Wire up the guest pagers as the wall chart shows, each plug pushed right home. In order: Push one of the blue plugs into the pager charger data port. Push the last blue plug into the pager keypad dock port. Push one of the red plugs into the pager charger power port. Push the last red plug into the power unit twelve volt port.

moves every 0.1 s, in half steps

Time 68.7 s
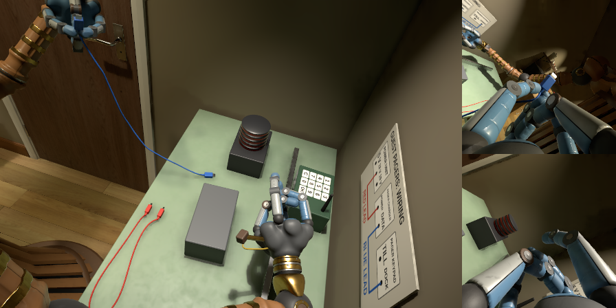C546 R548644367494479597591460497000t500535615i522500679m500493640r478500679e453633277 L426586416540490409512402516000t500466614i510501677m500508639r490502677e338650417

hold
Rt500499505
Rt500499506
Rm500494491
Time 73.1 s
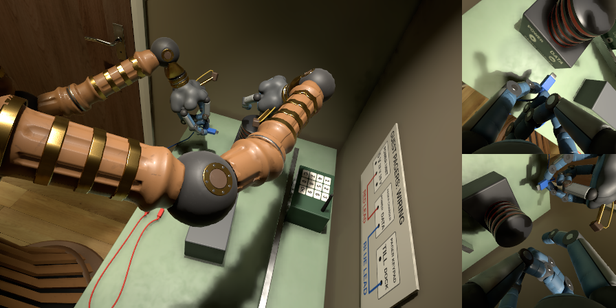C546 R539644443467572560497435576000t500535615i522500679m500493639r478500679e499588316 L500675446546588488585452477000t500466614i510502677m500508639r490502677e377644410

Rt500498504
R496502500 L502500499
R496514500t500499505 L511510495
R495524499t500500506m500494491 L524522493498500501500
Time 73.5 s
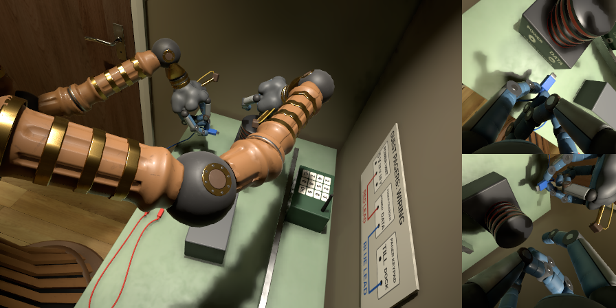C546 R538646443467572560497435576000t500534614i522500679m500492639r478500679e499588317 L501677446546588488585452477000t500466614i510502677m500508640r490502677e378644410

R495534499 L537534492
R495538499t500500507 L539542491499500503500
R495532499 L532546490
R496522498 L520548495
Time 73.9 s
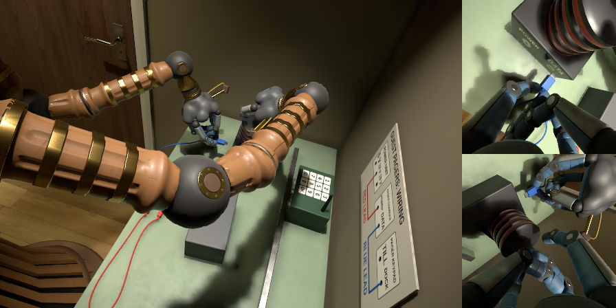C546 R538654443466572561497435576000t500535615i522500679m500493639r478500679e497592318 L510686444544589486586454478000t500466614i510502677m500508640r490502677e384641410

R495514499t500499504m500494491 L510542497
R495510499 L502532499
L497522499
R497502499t500499505 L498514501
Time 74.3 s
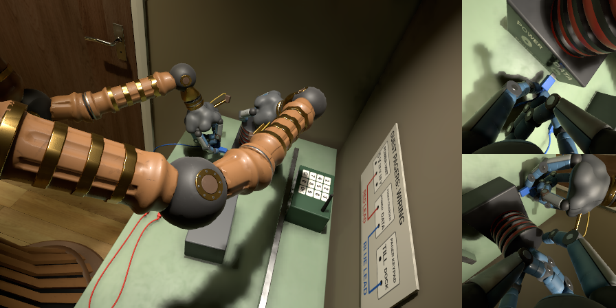C546 R538656442466572561497435576000t500535615i522500679m500493639r478500679e496593318 L512694443544589487586454477000t500466614i510502677m500508640r490502677e385641410

Rt500499506
hold
Rt500500507 L496498500
R496498500
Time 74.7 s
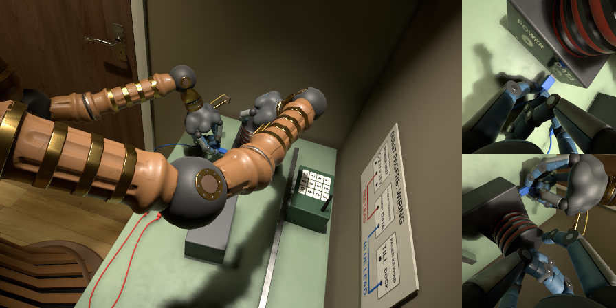C546 R538657442467572561497435576000t500535614i522500679m500492638r478500679e496593319 L512695443545588487586453477000t500466614i510502677m500508640r490502677e384641410

hold
Rt500499504
R497502502e502492511 L502498499497498499500
R497506502 L506496499495498499500
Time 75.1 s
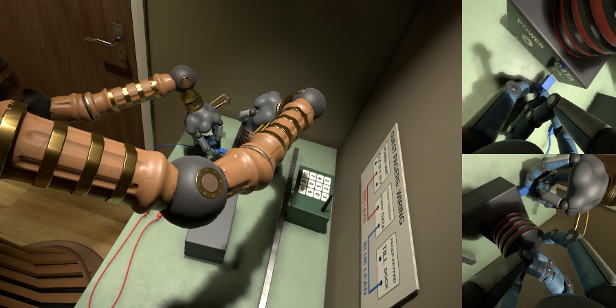C546 R538657443467572561497435576000t500535615i522500679m500493639r479501678e496593319 L512695443545588486586453479000t500466614i510502677m500508639r490502677e385641410

R498506501t500499505
Rt500499506r498497502 L498498501497500499500
Rr495495503 L497498499499500498500
Rt500500507r492493503
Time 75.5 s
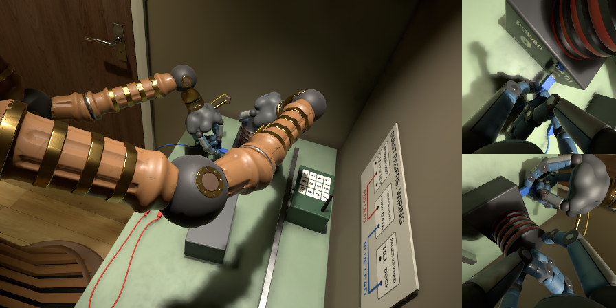C546 R538658443467572561497435576000t500535614i522500679m500492638r480502678e496593319 L513695443546588485585452480000t500466614i510502677m500508640r490502677e385641410

Rr490491504
Rr488491504
Rt500499504
R496506498t500498504 L501500502
R497508499 L503500501498500501500
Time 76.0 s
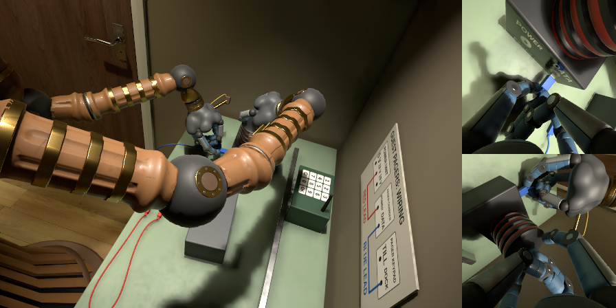C546 R538657443467572561497435576000t500535615i522500679m500493639r479501678e496593319 L513695443546588485585452480000t500466614i510502677m500508639r490502677e385641410

R497508499t500499505 L502498499
R496508498t500500506r490492504 L502498499
R496508498 L503498498
Rt500500507r491491504 L503498498
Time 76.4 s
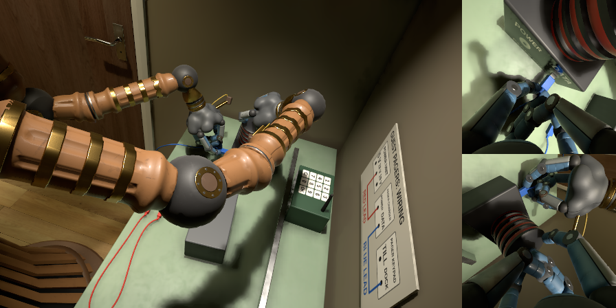C546 R538658443467572561497435576000t500535615i522500679m500493639r479501677e496593319 L514695443545588484586452480000t500466614i510501677m500508640r490501677e387640410

Rr491491504 L506498499
L506496499
Rt500498505 L505496497
Rt500498504r492491504 L505496497
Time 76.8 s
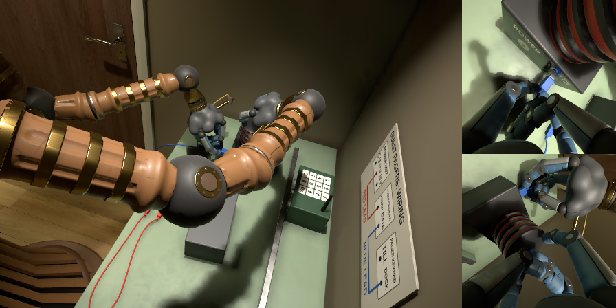C546 R538658443467572561497435576000t500535615i522500679m500493639r479501677e496593319 L514695442545588484586453480000t500466614i510499677m500508639r490500677e388639410

Lt500500508i491501496m500506491r508501496
Rt500499505
Rt500500506 L503498498t500501505i490504495m500506491r508503497
Rr491491504 Lt500501504i489505493m500506491r509505496
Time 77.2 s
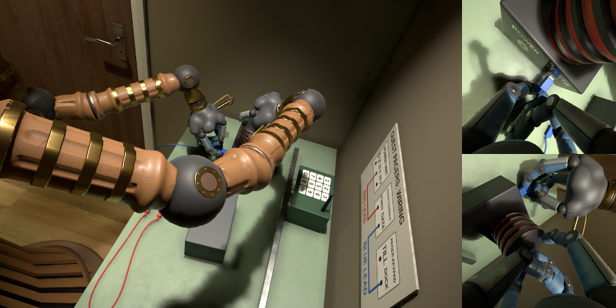C546 R538658443467572561497435576000t500535614i522500679m500492639r480501677e496593319 L515695442545588484586453480000t500465615i510498678m500507640r489498678e388639410

Rt500500507 Li488507493r510506494
Rr490491504 Lt500501505i489508493r512507493
L508496498
Rt500499504r489491504 L512496497
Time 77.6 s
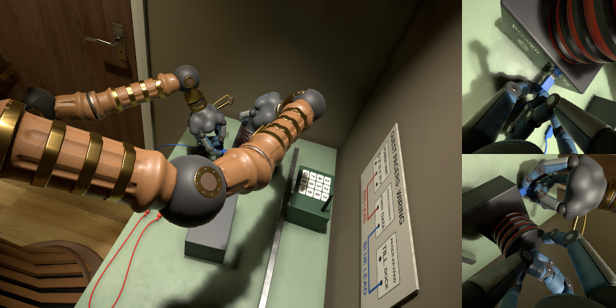C546 R538658443467572561497435576000t500535615i522500679m500493639r479501678e496593319 L515695442545588484586453480000t500466614i510500677m500508640r490500678e388639410

Rt500498504 L516496495
Rr490491504 L516496492
Rt500499505r491491504 L515498493
Rt500500506r492491504 L515498493i492500496r509500495
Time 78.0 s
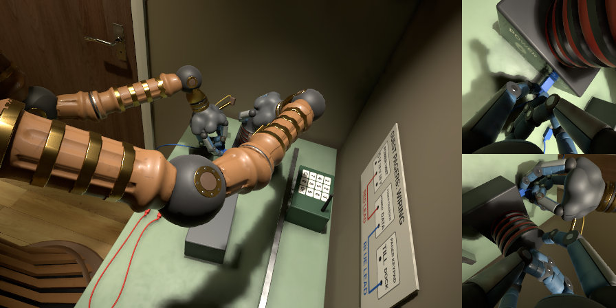C546 R538658443467572561497435576000t500534614i522500679m500492639r479501677e496593319 L516695442545588484586453480000t500466614i510499677m500508640r490499678e390638410

Rr493491503 Lt500501504i489501494r511502493
Rt500500507r494491503 L511498495i489504493r512504493
Rr495491503 Lt500500505i488508493r511508493
Lt500500506
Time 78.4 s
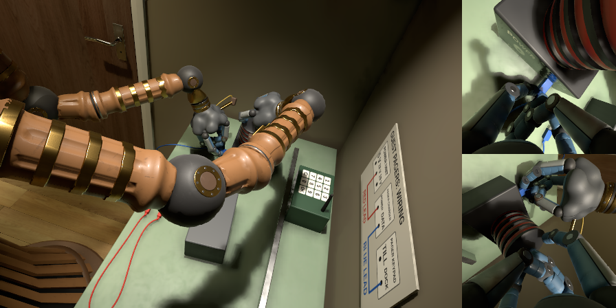C546 R538658443467572561497435576000t500535615i522500679m500493639r480501677e496593319 L517695442545588484586453480000t500466614i510495677m500508640r490495677e390638410

Rt500499504 Lm500506491
Rt500498504
Rr493491503
Rt500499505r492491503 L505498497
Rt500500506r491491504 L499498498
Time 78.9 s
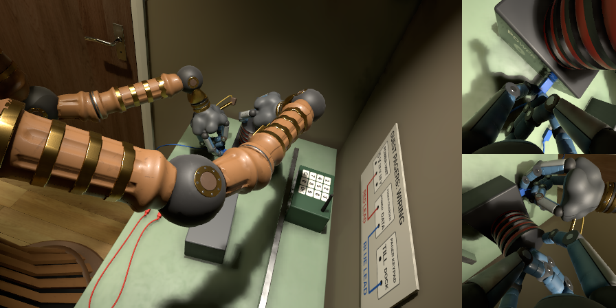C546 R538658443467572561497435576000t500534614i522500679m500492639r480501677e496593319 L517695442545588484586453480000t500466615i509497677m500508639r490497677e390638410

R495504499 L497498499
R495500499t500500507r490491504 L497496499
R496488498r490491504
R496480498r490492504
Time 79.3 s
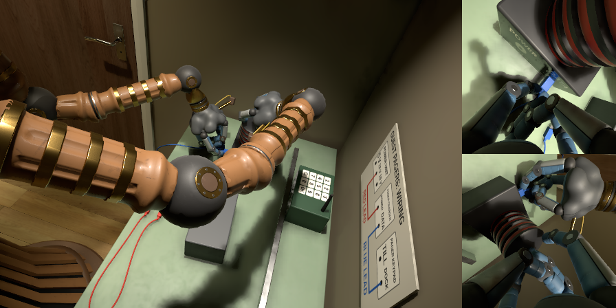C546 R538657443467572561497435576000t500535615i522500679m500493639r476498679e496593318 L516695442545588484586453480000t500465615i510500677m500508639r490500677e389639410

R497484499t500498504
Rm500494491r499503501
Rr507509498
Rt500499505r507507497
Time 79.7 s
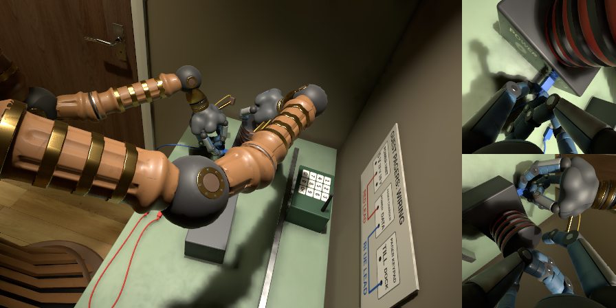C546 R538655443467572560497435576000t500534614i522500679m500493639r472498681e497592318 L516695442545588484586453480000t500466615i510500677m500508639r490500677e389639410

Rt500500506r505503498 Lt500501504i505500501m500506491r495500501
hold
Rt500500507 Li505500501r495500501
Lt500500505i505501501r495501501
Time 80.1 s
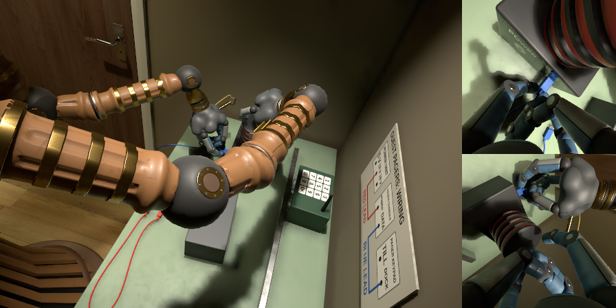C546 R538655443467572560497435576000t500535615i522500679m500493639r477501679e497592318 L516694442545588484586452480000t500466614i513499678m500508639r486499678e389639410

L497500499t500500506i505502501r495502501
Rt500498504 Li505503500r495502500
Rr501499500 Lt500500507i505503500m500506491r495500500
Li505501500r495499500
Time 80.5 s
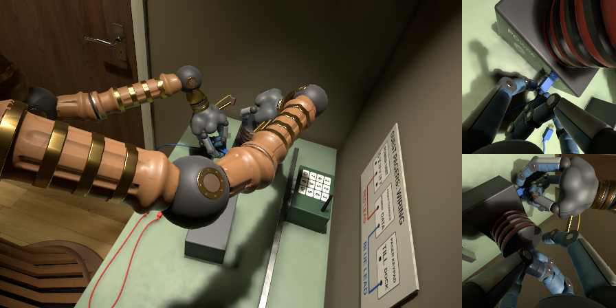C546 R538655443467572561497435576000t500534614i522500679m500493639r477501679e497592318 L517695442545588484586452480000t500465614i519501678m500508639r480501678e389639410

Rt500499505 Li504499500r497499500
Rt500500506 Lt500501504m500506491
Li501499501
Rt500500507 Li500499501r500500501
Lt500501505
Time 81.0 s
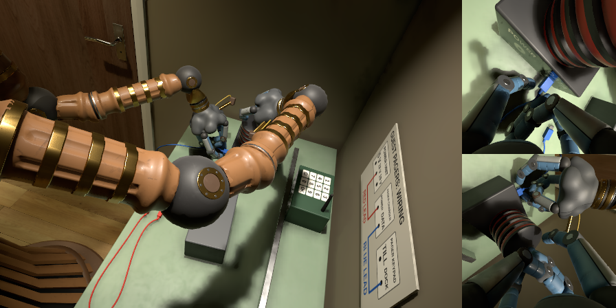C546 R538655443467572561497435576000t500535615i522500679m500493639r478500679e497592318 L516695442545588484586452480000t500466614i523500679m500508639r477500678e389639410

R497494499 L497496502t500501506
R496482500t500498504 L492480502t500500506m500506491
R495470499 L484464505t500500507
R491462496498502501500 L476450507499500498500
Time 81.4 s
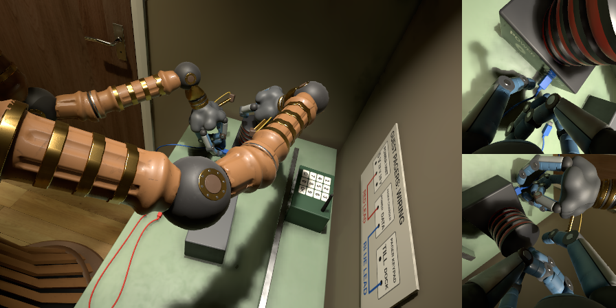C546 R538652442467572561497435576000t500534614i522500679m500493639r478500679e497591317 L515691442545588484586452480000t500465614i522500679m500508639r477500679e388639410

R486464492497504502500t500499505e510484489 L468442510495498496500
R478476490490510506500t500500506 L464448510487492489500t500501504m500506491
R473492486481520514500t500500507 L459460509477488486500
R461506482474528518500 L448464511466484479500
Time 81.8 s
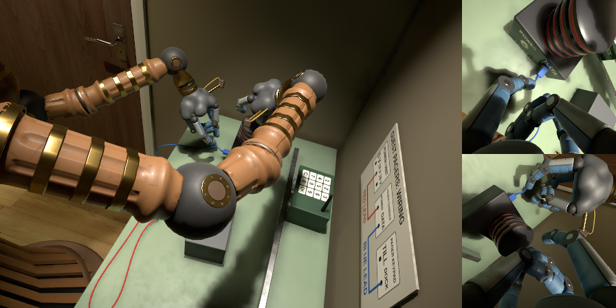C546 R535647440468575558505440580000t500535615i522500679m500493639r478500679e499589312 L509681444551584481583446487000t500465615i522500679m500507639r477500679e380643411

R451516473468534520500 L437464515457482475500t500501505
R447524471466538521500 L432468515452482475500t500501506
R448526473468540520500t500499504e503494486 L433474513450484476500
R451528473466542518500 L439480511448486476500t500500507m500506491
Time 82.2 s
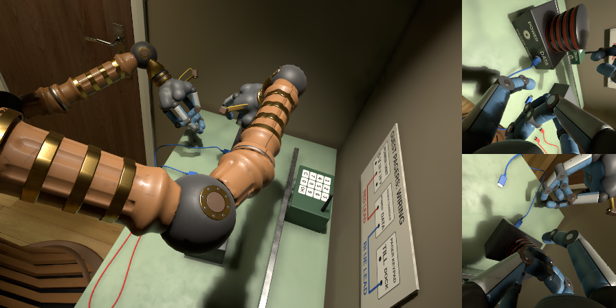C546 R523652433471584546540467585000t500535615i522500679m500493639r478500679e499589306 L494672446569562463571433521000t500466614i522500679m500508639r477500679e360649414

R456526473465542516500 L445484510448488476500
R459526478467544515500t500499505 L450490510446492477500
R463524481468544513500t500499506 L454494509445494479500t500501504m500506491
R466520483467544511500e506488517 L459496509445496479500
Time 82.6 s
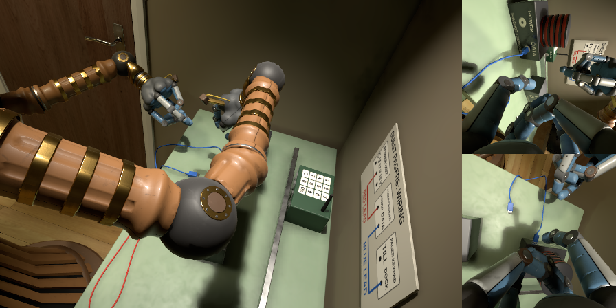C546 R515659428475591533570493571000t500535614i522500679m500493639r478500679e499589305 L484668447580533450558437552000t500465615i522500679m500507639r477500679e346650416

R469516484468546510500t500500507e507486524 L463498508444498480500
R469516484469546507500e504490521 L465500507445500482500t500501505
R469518484470546504500e502494522 L465504505445504482500t500501506
R468518482472548503500t500498505e500498523 L464504506445508482500
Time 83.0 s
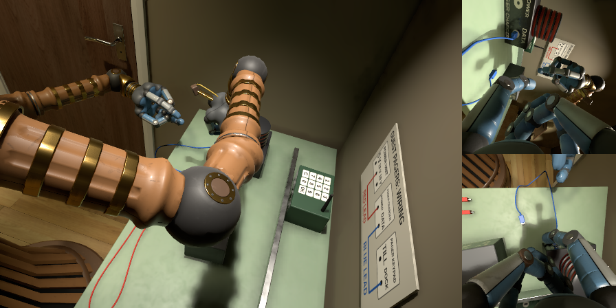C546 R508663424480596519591511541000t500535615i522500679m500493639r478500679e500586308 L476667448582499443551457575000t500466614i522500679m500508639r477500679e343650417

R465520481471548502500t500498504e498502524 L462502507447510483500t500500507m500506491
R464522480472548500500e497504523 L458502504450512483500
R461524479476544498500t500499505 L455502504453514484500
R463522478482534497500t500499506 L458500504462512488500t500501504m500506491
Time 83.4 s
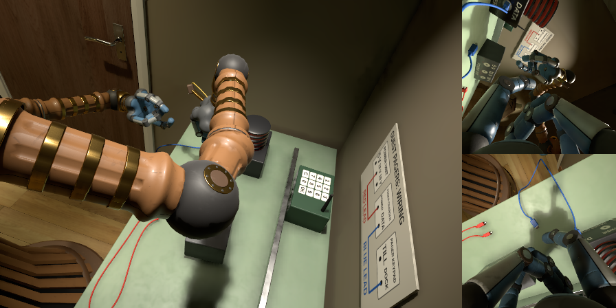C546 R501668419484599506599516503000t500534614i522500679m500493639r478500679e500588311 L467667449576467443553481582000t500465615i522500679m500507639r477500679e349650417

R468520482487524498500t500500507 L466498502476510491500
R481510488493512500500 L479500501488508496500
R492502495497502499500 Lt500501505
R499498498t500499507 Lt500500506
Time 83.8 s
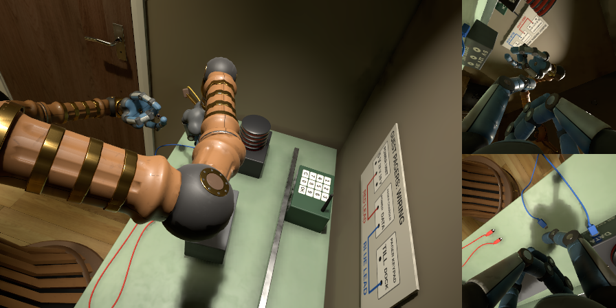C546 R497671416486599501599514491000t500535615i522500679m500493639r478500679e499590312 L462667450571457444557489581000t500466614i522500679m500508639r477500679e351650418

Rt500499504
Lt500500507m500506491
hold
R499498498t500499505 L498498497
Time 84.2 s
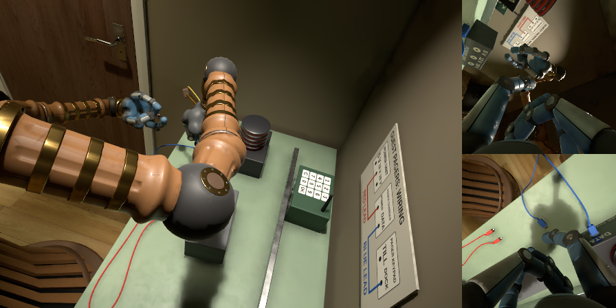C546 R497671416486599501599514491000t500535614i522500679m500493639r478500679e499590312 L462667450571458444557489581000t500465615i522500679m500507639r477500679e352650418

R501500497t500499506 Lt500501504m500506491
L498498497
R499498498t500500507
L499498498t500501505
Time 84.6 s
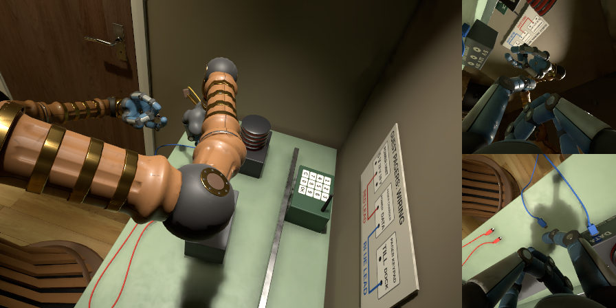C546 R497671416486599501599514491000t500535615i522500679m500493639r478500679e499590312 L462667449571458444557489581000t500465614i522500679m500508639r477500679e351650418

Rt500499507 Lt500501506
R497508499t500498505
R497524502t500498504 Lt500500507m500506491
R494544506e490516515
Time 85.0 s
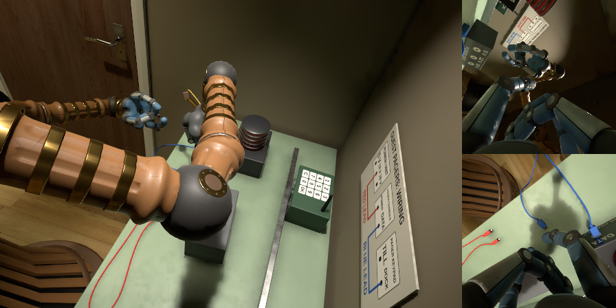C546 R497674416486599501599514491000t500535614i522500679m500493639r478500679e498591312 L463667449571458444557489581000t500465614i522500679m500508639r477500679e351650418

R492564510500502500500t500499505e485522521
R492574510t500500506e481530523 Lt500501504m500506491
R494572509e480530521
R496564505t500500507e483526518
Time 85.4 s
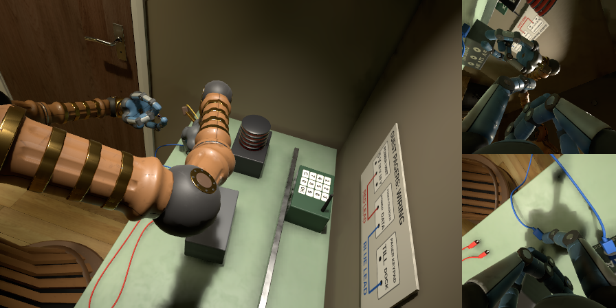C546 R496690418485599501598515490000t500535615i522500679m500493639r478500679e494597317 L463667450571458444557489581000t500465614i522500679m500507639r477500679e351650418

R496552500 Lt500501505
R497540499t500499507 Lt500501506
R499526498t500498505
R499514498t500498504 Lt500500507m500506491
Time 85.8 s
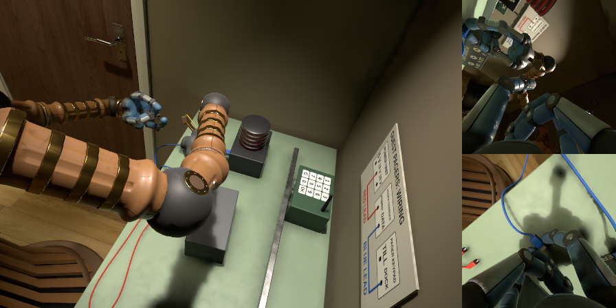C546 R496700419485599501598515490000t500535615i522500679m500493639r478500679e491601319 L463667450571458444557489581000t500465614i522500679m500508639r477500679e351650418

hold
Rt500499505
Rt500500506 Lt500501504m500506491
hold
Rt500500507i495500500r505500500
Lt500501505
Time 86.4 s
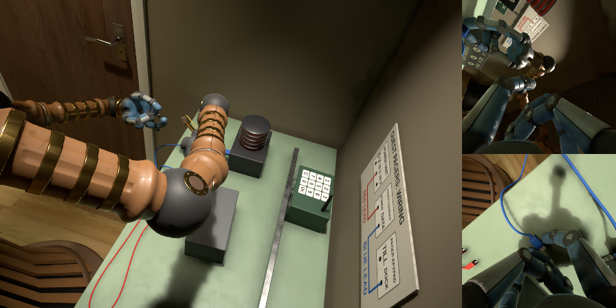C546 R496700419486599501598514490000t500535615i521500679m500493639r479500679e491601319 L463667450571458444557489581000t500465614i522500679m500508639r477500679e351650418

Rt500499507i495500500r505500500 Lt500501506
Rt500498504i493500498r507500498
Ri493501498r507500498 Lt500500507m500506491
Ri493501498r507500498
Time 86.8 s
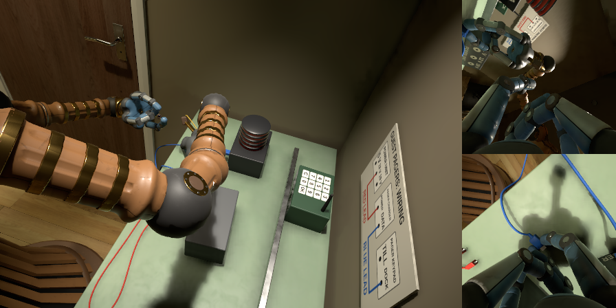C546 R496700419486599501598514490000t500534614i517500680m500493639r483500680e491601319 L463667450571458444557489581000t500465615i522500679m500508639r477500679e351650418

Rt500499505i492501497r508500497
Rt500500506 Lt500501504m500506491
Ri492501496
Rt500500507
Lt500501505
Lt500501506
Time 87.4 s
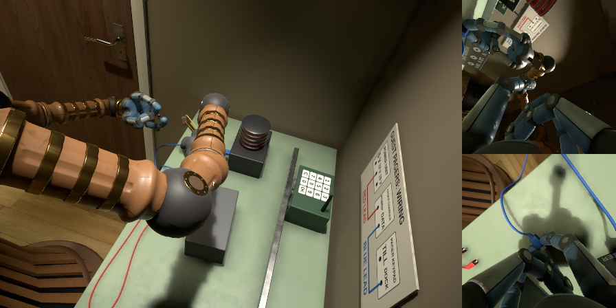C546 R496700419486599501598514490000t500535615i516500680m500493639r483500680e491601319 L462667450571458444557489581000t500466614i522500679m500508639r477500679e351650418

hold
R497492499 L501498497t500500507m500506491
R499478498 L503496493
R499458498 L507496489
